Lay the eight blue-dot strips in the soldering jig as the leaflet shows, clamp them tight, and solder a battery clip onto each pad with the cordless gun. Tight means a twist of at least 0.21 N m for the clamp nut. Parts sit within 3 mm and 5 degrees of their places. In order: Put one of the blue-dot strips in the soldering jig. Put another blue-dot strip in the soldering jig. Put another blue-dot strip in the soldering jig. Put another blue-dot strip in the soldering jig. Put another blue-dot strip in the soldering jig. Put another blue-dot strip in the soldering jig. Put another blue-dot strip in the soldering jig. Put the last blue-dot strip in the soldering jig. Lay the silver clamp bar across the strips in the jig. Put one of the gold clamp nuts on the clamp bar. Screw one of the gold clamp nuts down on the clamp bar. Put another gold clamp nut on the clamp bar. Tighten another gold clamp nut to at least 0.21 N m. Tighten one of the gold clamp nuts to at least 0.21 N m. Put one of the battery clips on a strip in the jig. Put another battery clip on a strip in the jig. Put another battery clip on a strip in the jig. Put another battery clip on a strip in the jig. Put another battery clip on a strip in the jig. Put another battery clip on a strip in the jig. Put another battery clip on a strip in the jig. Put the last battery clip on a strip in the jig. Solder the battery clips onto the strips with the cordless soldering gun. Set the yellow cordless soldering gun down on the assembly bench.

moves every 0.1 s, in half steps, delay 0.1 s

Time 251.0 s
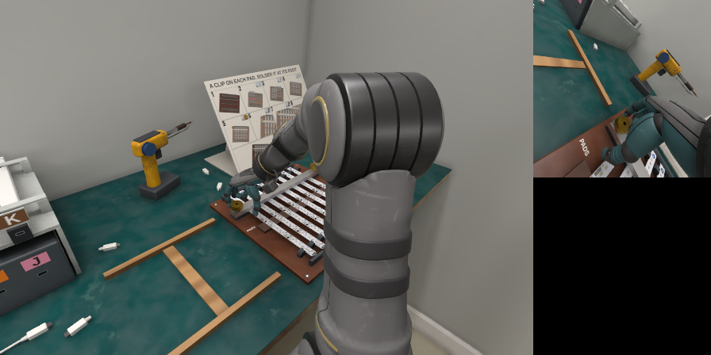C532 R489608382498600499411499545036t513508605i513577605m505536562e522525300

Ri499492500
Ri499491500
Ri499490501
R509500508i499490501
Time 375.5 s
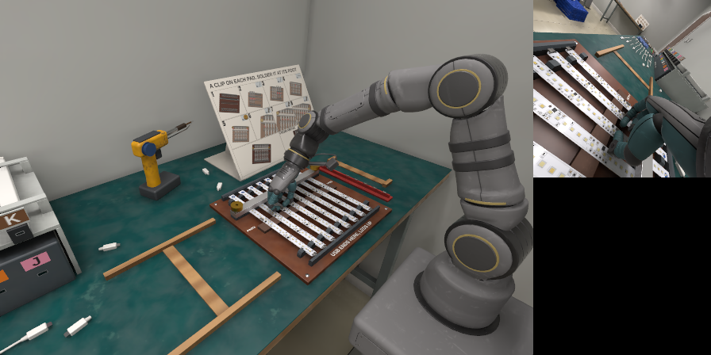C532 R509615389500600498421499439003t515528590i515551591m506536561e579529357

R528458523
R552466543
R575478563
R597490580
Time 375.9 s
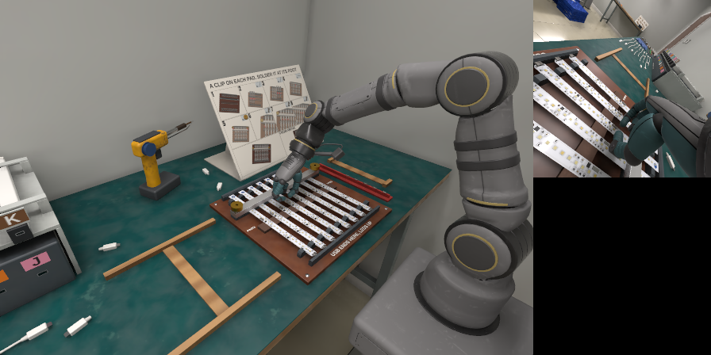C532 R515610394500600498421499439003t515528590i515551591m506537562e582528356

R608496591
R617498599
R620500602
R622500601
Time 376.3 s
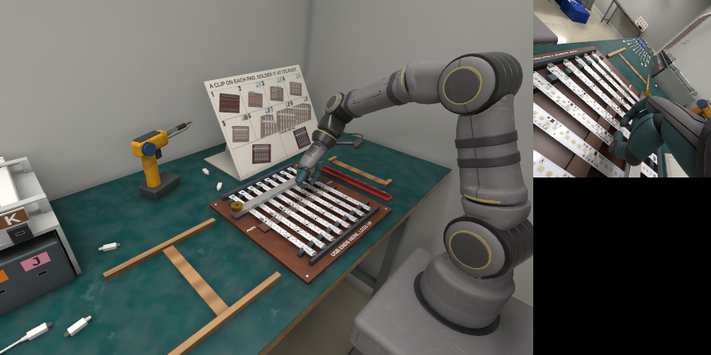C532 R532609409500600498421499439003t515528590i515551591m506537562e585529361

R621500600e509524552
R616500597
R608502591
R593508581
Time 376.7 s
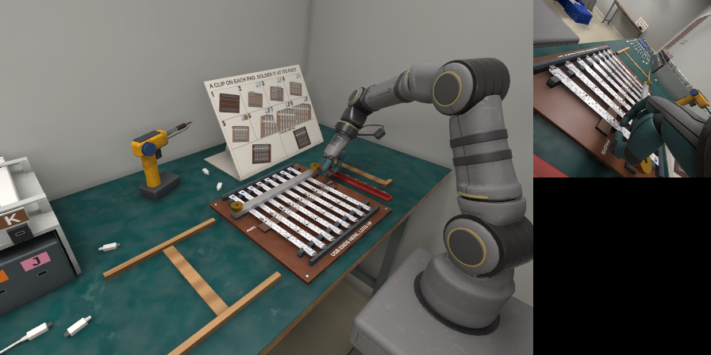C532 R550609424500600498421498439003t515528590i515551591m506537562e587533369

R576516567
R550524543
R528530525
R511524509
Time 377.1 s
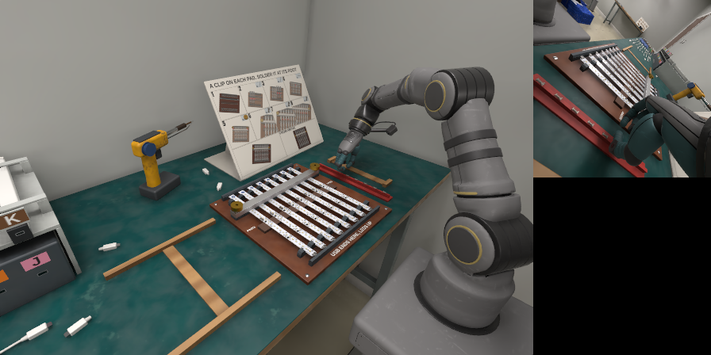C532 R560612432500600498421498439003t515528590i515551591m506537562e589538376

hold
hold
hold
R500500500
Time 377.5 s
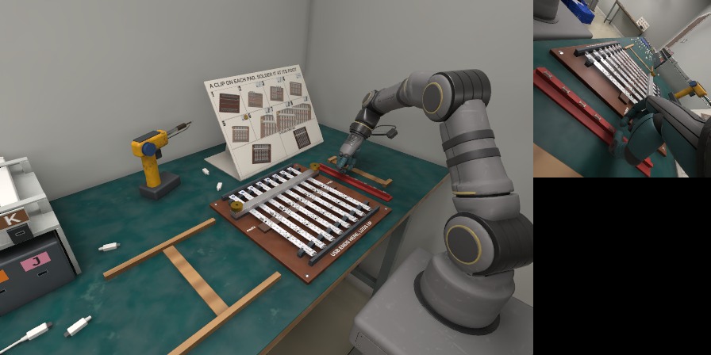C532 R561614432500600498421499439003t515528590i515551591m506537562e589538377

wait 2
R503504497
R505508494
R506512492
R506516492
R505516494
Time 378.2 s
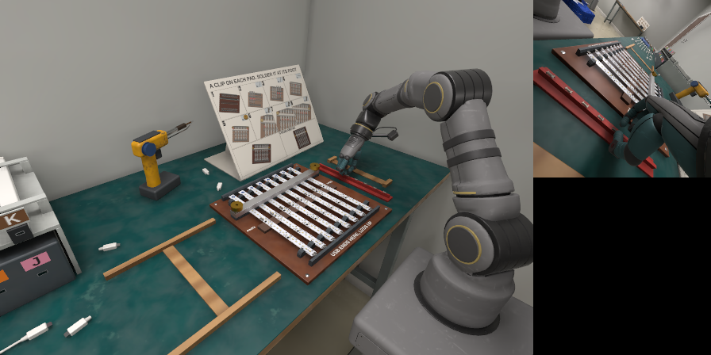C532 R561615431500600498421499439003t515528590i515551591m506537562e589538376

R503514497
hold
hold
hold
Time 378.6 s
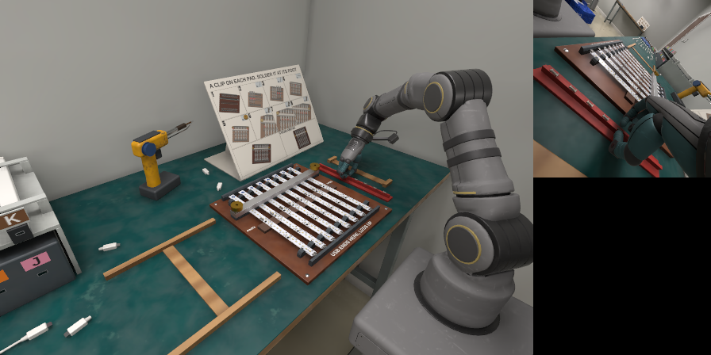C532 R562617431500600498421499439003t515528590i515551591m506537562e589538376

hold
Rt500504500i500496500
hold
Rt500504500i500496500
Rt500503500i501495500
Rt500503500
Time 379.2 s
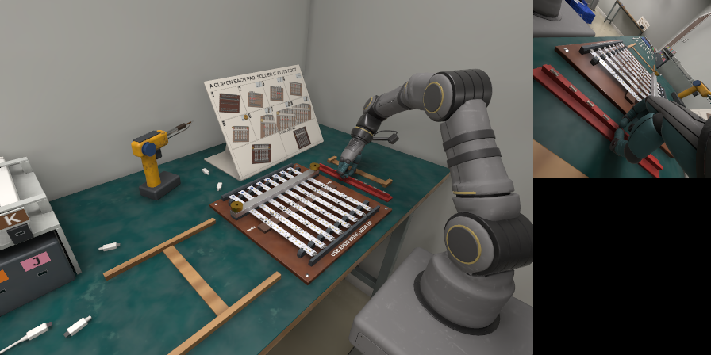C532 R562617431500600498421499439000t515532590i515547591m506537562e589538376

Rt500498500i500499500
Rt500501499i500499499m500500499
Rt500502498i500497498m500500497
hold
Rt501503499i501496498m500500497
R500496500m500500497
R500488500
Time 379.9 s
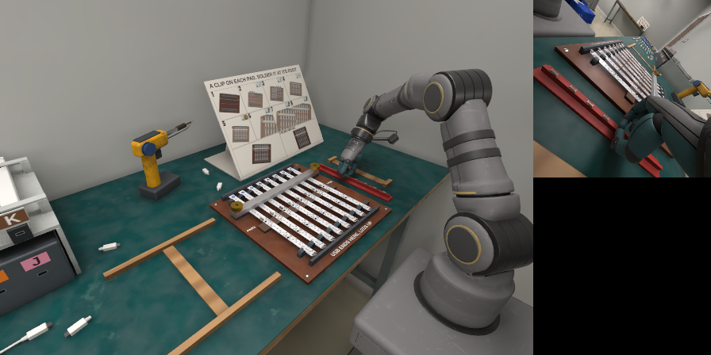C532 R562617431500600498421499439000t515532590i516546592m506537558e589538376

R499476498m500500497
R495460497t500504498
R481456485m500500498
R457462467
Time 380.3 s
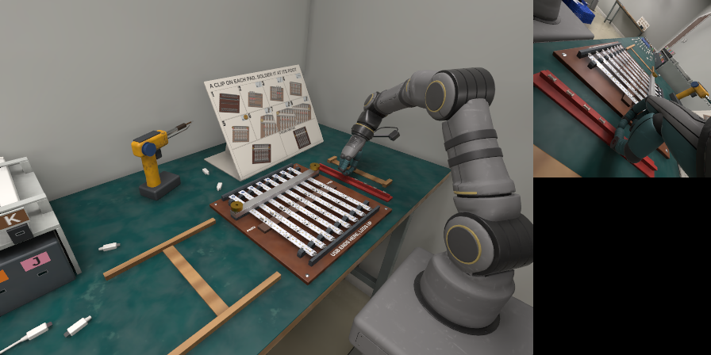C532 R561613431500600498421499439000t515533590i516545591m506537556e589537375

R432476445
R410488429
R394494417
R385498409
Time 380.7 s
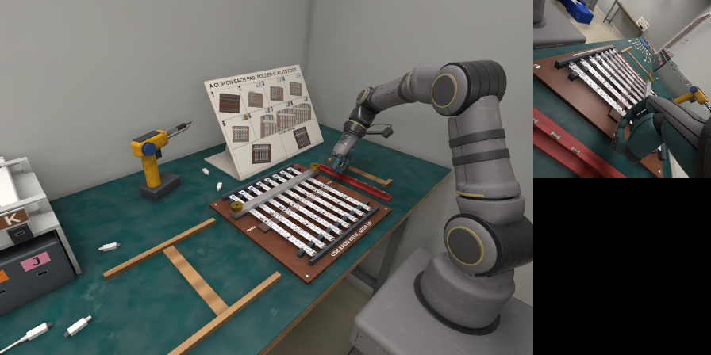C532 R549610421500600498421499439000t515533590i516545591m506537555e587532367

R380500404
R378500405
R383500408
R393500415
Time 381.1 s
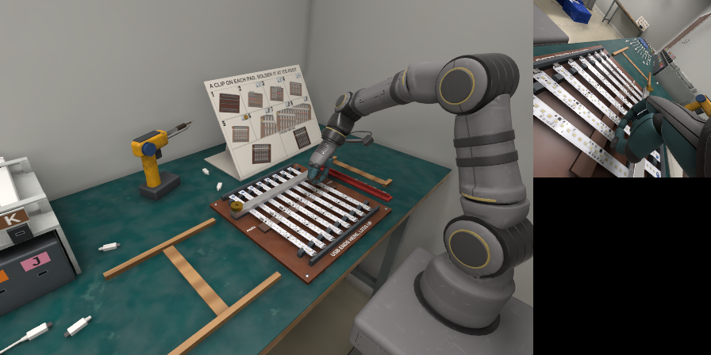C532 R531610407501600498421499439000t515533590i516545591m506537555e584529360

R407504425
R424508439
R443516456
R465522473
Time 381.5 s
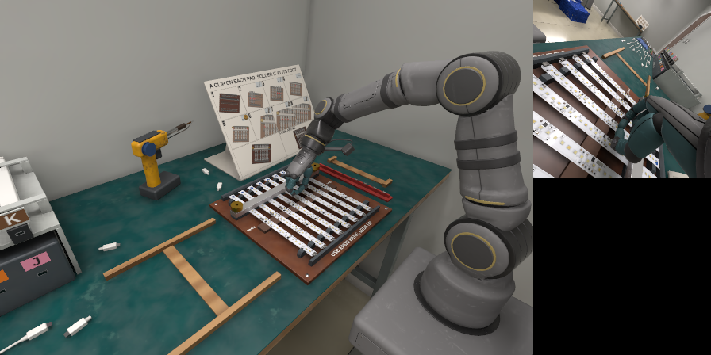C532 R518611396501600498421499439000t515533590i516545591m506537555e582528357

R483524486
hold
R498508499
hold
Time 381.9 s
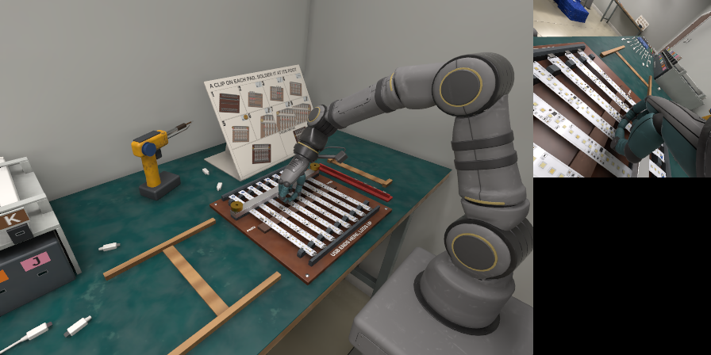C532 R515614394500600498421499439000t515533590i516545591m506537555e581529358

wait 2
R501502502
R501504502
R499508502
R498508501
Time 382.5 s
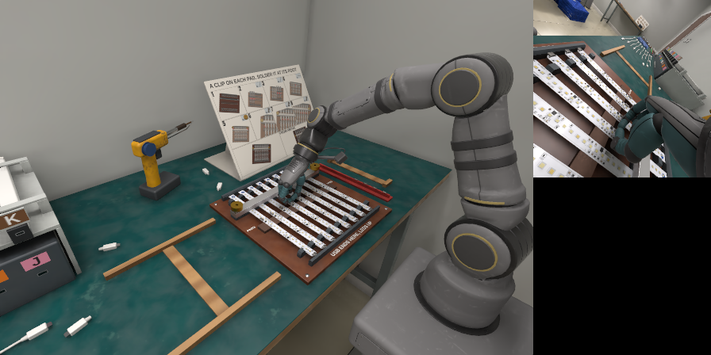C532 R515614395500600498421499439000t515533590i516545591m506537555e581529358

R498508501
R500506500
hold
R501502502
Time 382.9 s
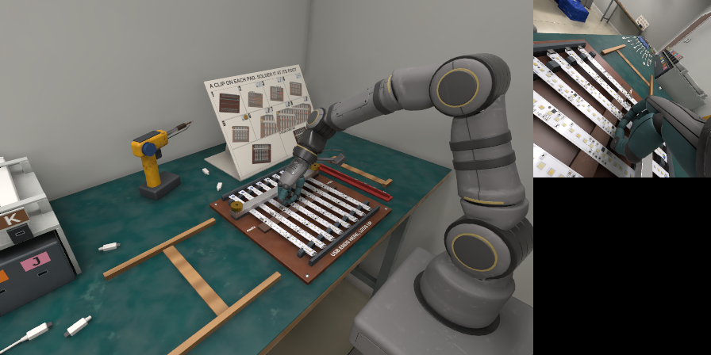C532 R515616394500600498421499439000t515533590i516545591m506537555e580529358

hold
hold
Rt501503499i500498499m500501499
Rt500501500i500499500m500500499
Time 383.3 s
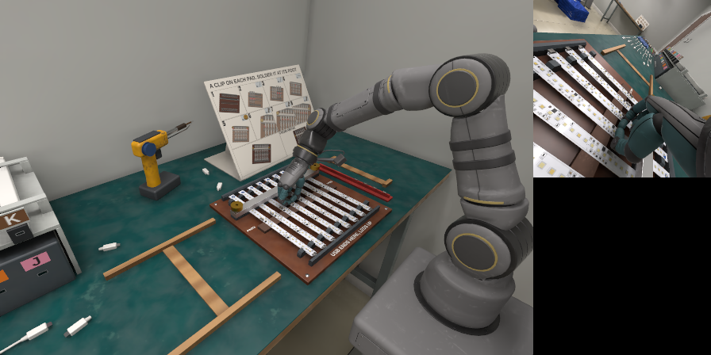C532 R515616395500600498421499439000t515533590i516545591m506537555e580529358

Rt500499500i500501500m500499500
Rt500498500i500502500m500499501
Rt500497500i500503500
Rt500497500i500503500
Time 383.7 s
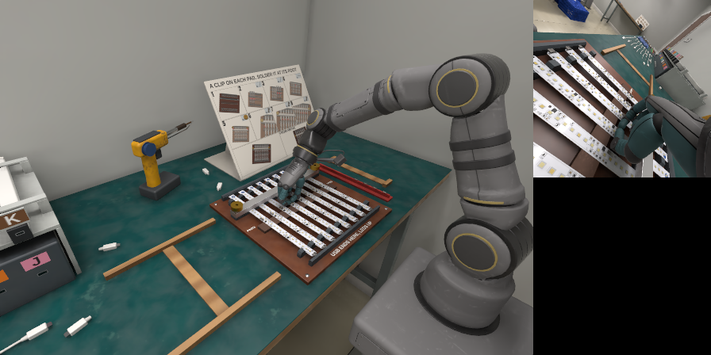C532 R515616395500600498421499439000t515531590i516546591m506536555e580529359

Rt500497500i499504500m500500503
Rm500500505
Rm500500505
Rm499500504
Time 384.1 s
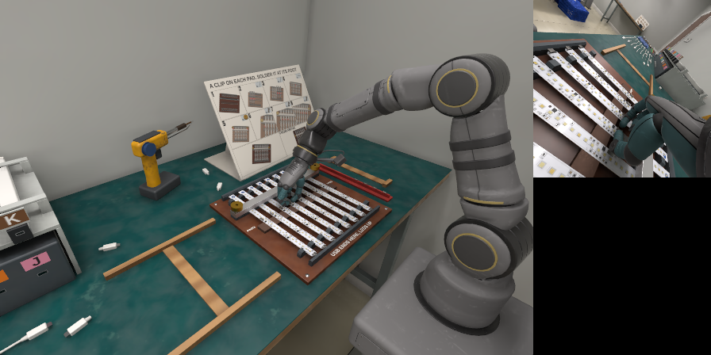C532 R515616395500600498421499439002t515529590i515550591m506536559e580529359

hold
R500490500
R502480501m500501501
R511466507
R523460514
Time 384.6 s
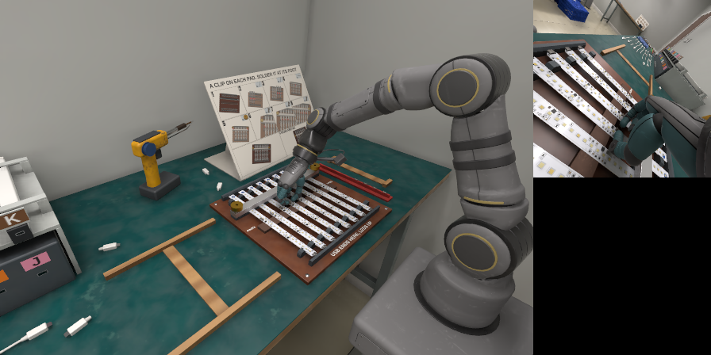C532 R515614395500600498421499439002t515528590i515551591m505536561e581529358

R546466530m500500501
R572478545
R595492561
R610498569
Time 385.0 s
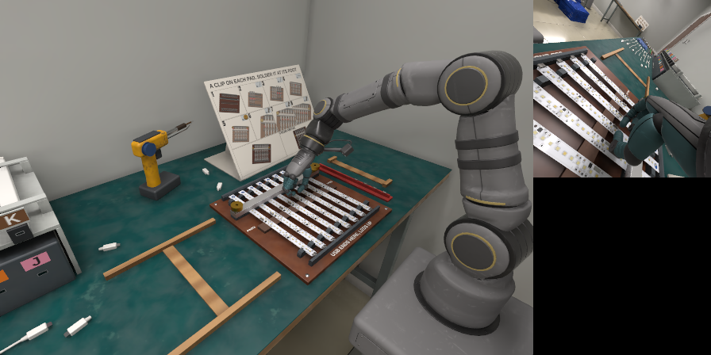C532 R521610398500600498421499439003t515528590i515551591m505536562e583528357

R618500575
R621500577
R623500578
R621500579
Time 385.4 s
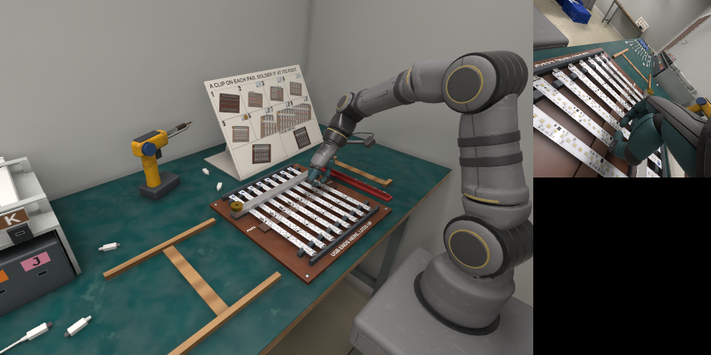C532 R540609410500600498421499439003t515528590i515551591m505536562e587529361

R616498576
R608500570
R592508558
R574516547
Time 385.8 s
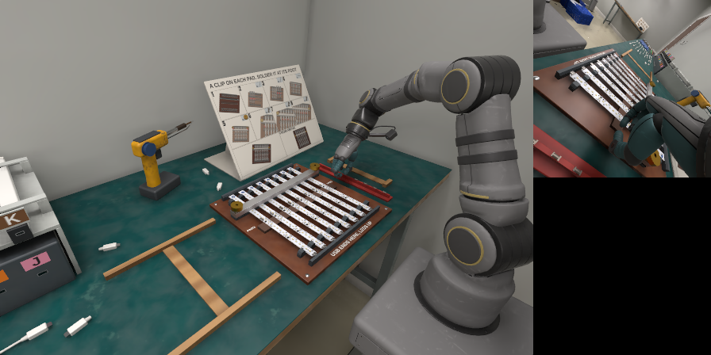C532 R558609422500600498421498439003t515528590i515551591m505536562e590532368

R549526531
R526528517
R511522507
hold
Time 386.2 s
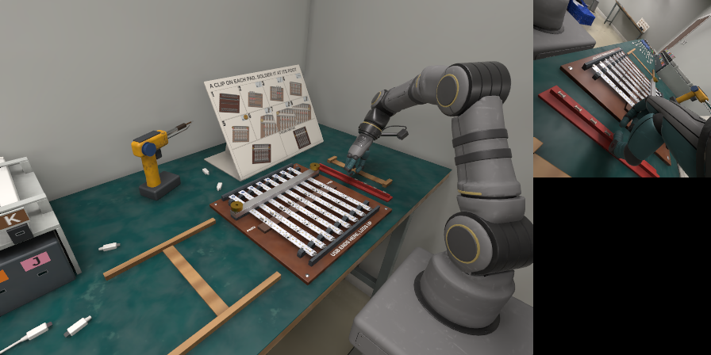C532 R566613427500600498421498439003t515528590i515551591m505536562e591534372

hold
R500502500
hold
hold
R502502499
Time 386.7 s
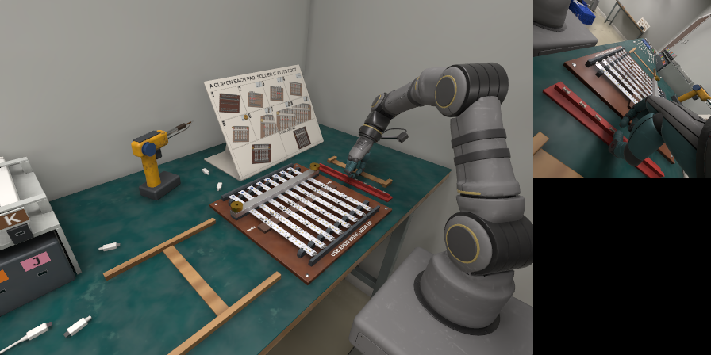C532 R566614427500600498421499439003t515528590i515551591m505536562e591535372

R503506497
R507512496
R507516494
R505516496
R503512497
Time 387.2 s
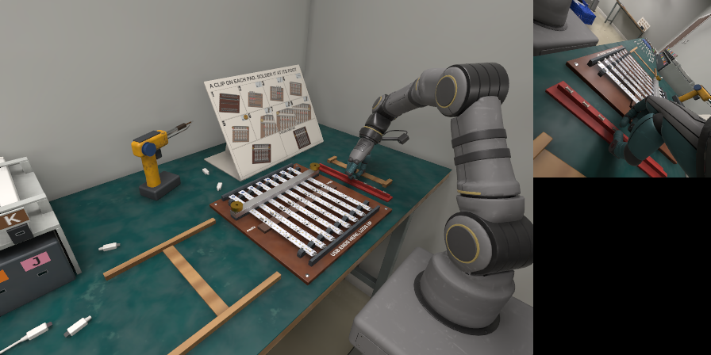C532 R567616426500600498421499439003t515528590i515551591m505536562e591535372

R500508500
R500504500
hold
hold
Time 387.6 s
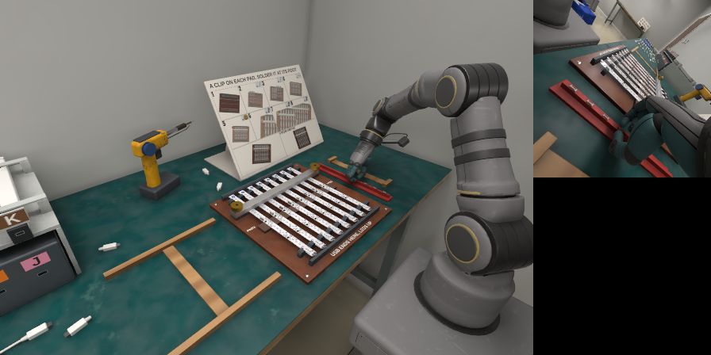C532 R567617426500600498421499439003t515528590i515551591m505536562e591535373

hold
Rt500504500i501496500
hold
Rt500504500i501495500
Rt500503500i500495500
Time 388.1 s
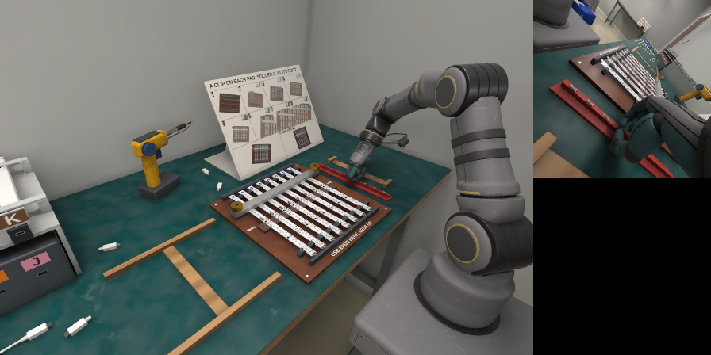C532 R567617426500600498421499439000t515532590i516547592m505536562e591535373

Rt500503500i499500500
Rt500499500i500499499
Rt500501499i501497498m500500499
Rt500501498i501496497m500500497
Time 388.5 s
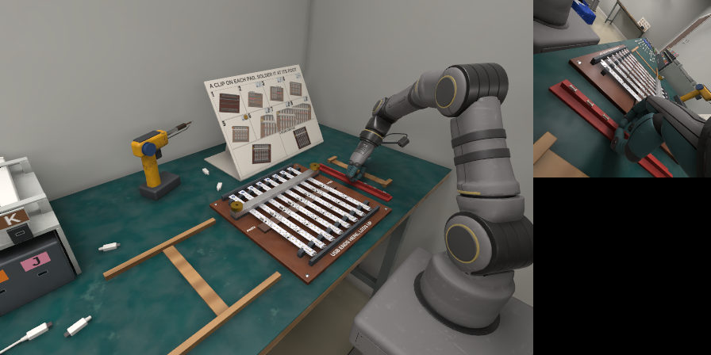C532 R567617426500600498421499439000t515532590i516547592m505536562e591535372

Rt501503498i501495498
Rt500502499m500500497
R501496502m500500497
R501490502
R500478500m500500497
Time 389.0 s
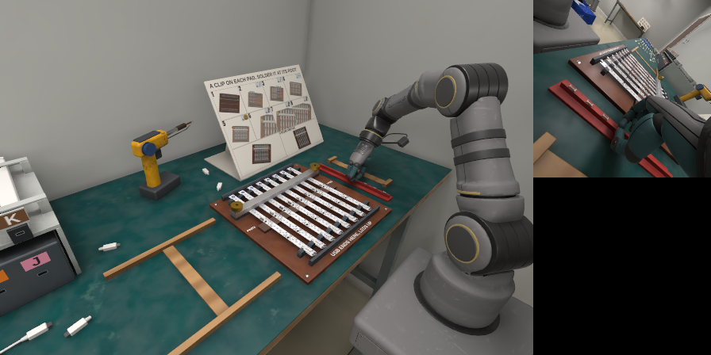C532 R567617426500600498421499439000t515533590i516546592m505537558e591535372

R498462499
R485458490t500503499m500500498
R462460478m500501498
R437472464
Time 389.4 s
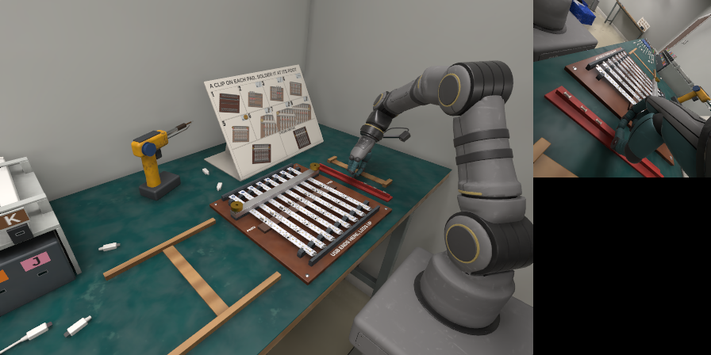C532 R565611425500600498421499439000t515533590i516545591m505537555e591533370

R413484453
R395492441
R383496435
R377498430
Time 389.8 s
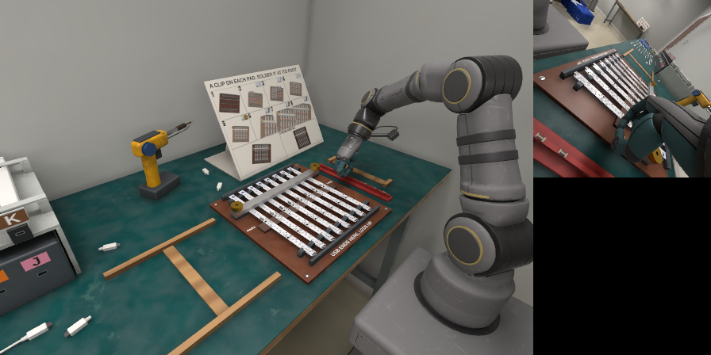C532 R551609417500600498421499439000t515533590i516545591m505538554e589530364

R377500430
R382500433
R392500438
R407504446
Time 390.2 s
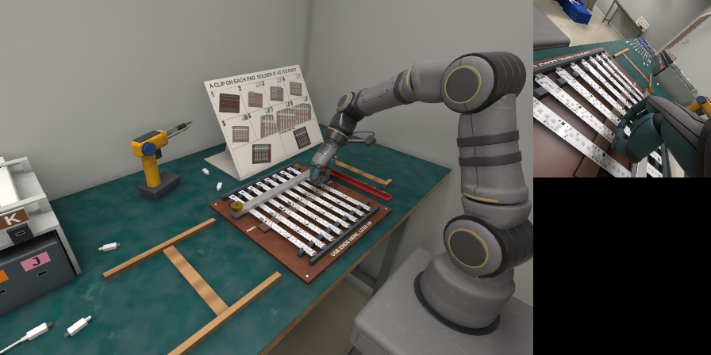C532 R532609406501600498421499439000t515533590i516545591m505538554e585528360

R424510456
R445518468e478504496
R465524481
R483524492
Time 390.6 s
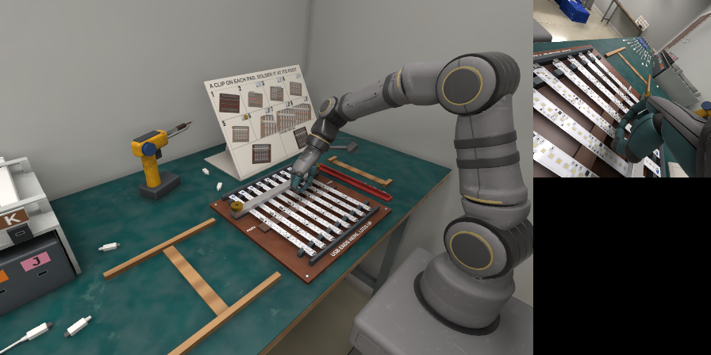C532 R522612400501600498421499439000t515533590i516545591m505538554e582529359

R493516498
hold
hold
hold
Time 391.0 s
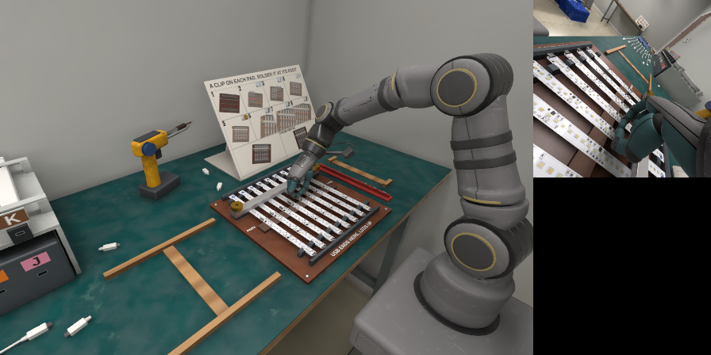C532 R521614400500600498421499439000t515533590i516545591m505538554e581529359

hold
R500502500
R500506500
R500510500
R500510500
R501510502
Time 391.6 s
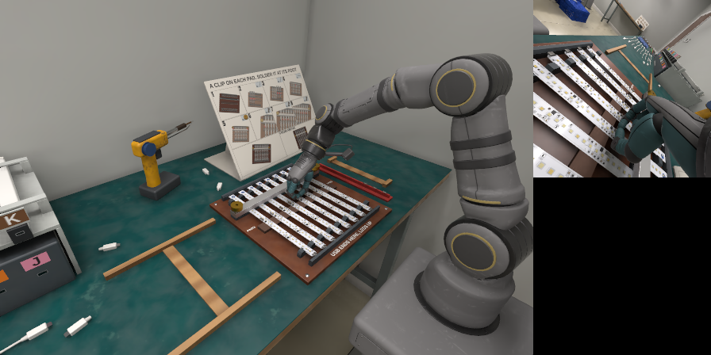C532 R521615400500600498421499439000t515533590i516545591m505538554e581529360

hold
R501504502
hold
Rt501503498
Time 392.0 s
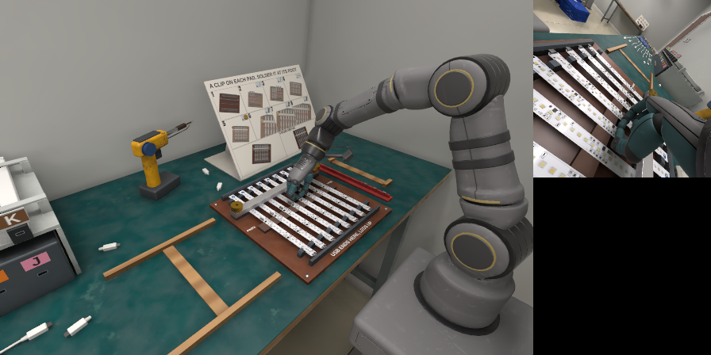C532 R521616400500600498421499439000t515533590i516545591m505538554e581530360

hold
hold
Rt501502499i500499499
Rt500500501i500500501
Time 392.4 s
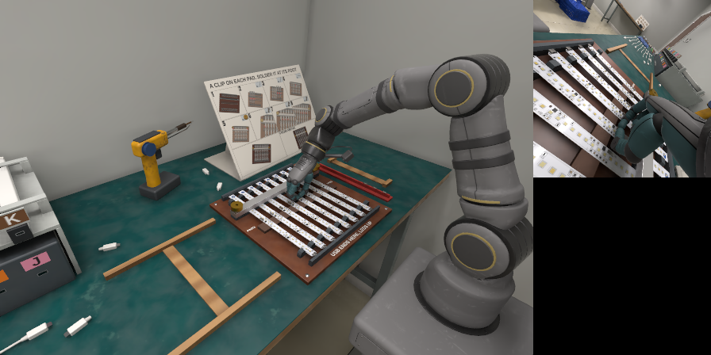C532 R521616400500600498421499439000t515533590i516545591m505538554e581530360

Rt500499500i500501500
Rt500498500i500502500
Rt500497500i500503500
Rt500496500i500504500
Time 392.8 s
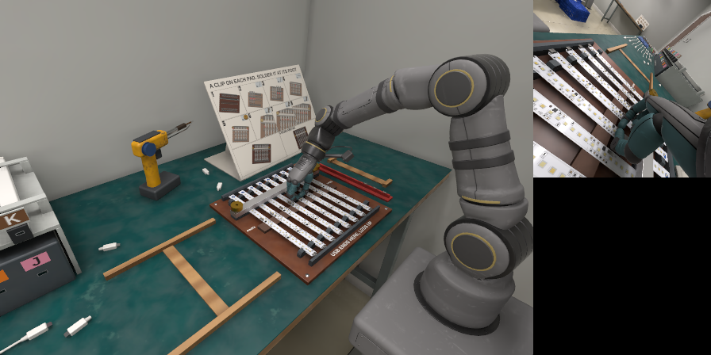C532 R521616400500600498421499439000t515531590i516546591m505538554e581530360

R500500500i499504500m500499504
Rm500499506
Rm500499506
Rm500500504
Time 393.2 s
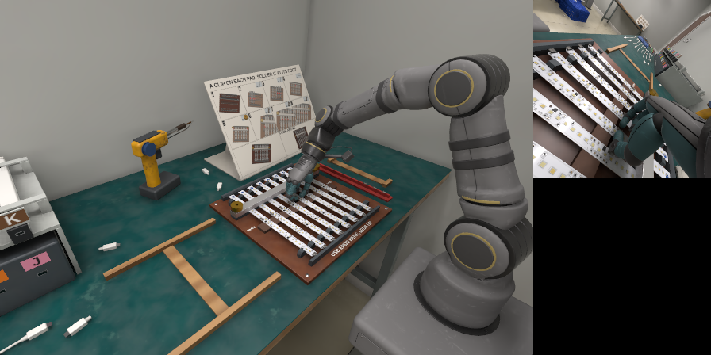C532 R521616400500600498421499439002t515528590i515550591m505536559e581530360

R500494500
R500484500m500500502
R507472504
R520460511
